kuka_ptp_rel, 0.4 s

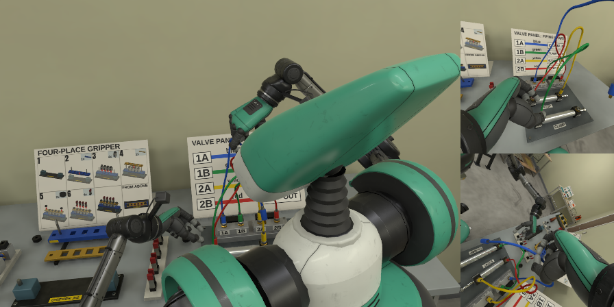R joints 79 46 -36 114 101 -94 -25, 395 -110 1262, 27 0 -96, 4 100 1, 0, tips 19 44 107, 20 59 108, 6 45 63, -10 43 56, -22 42 51. L joints 33 49 -31 121 85 -59 33, 404 41 1067, -32 -64 -69, -89 46 -1, 14, tips 15 -26 124, 15 -67 126, 6 -43 74, -10 -40 66, -21 -39 60. Torso joints 325. Base. Camera -285 346 1673, 76 -46 -45, -54 -84 -6

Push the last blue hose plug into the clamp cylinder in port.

R: PTP_REL {A1 -13.36, A2 9.17, A3 8.08, A4 8.88, A5 5.39, A6 6.05, A7 -18.50}
L: PTP_REL {A1 -8.09, A2 2.88, A3 -0.30, A4 13.46, A5 -14.36, A6 7.21, A7 18.63}
